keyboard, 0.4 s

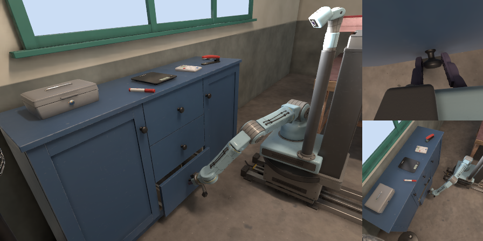R -13 916 1008, -55 68 47, 65 0 76, 34. Base. Camera 1001, -3 44 90, 100 8 0

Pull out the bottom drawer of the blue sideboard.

> d64 f1 s54 x34
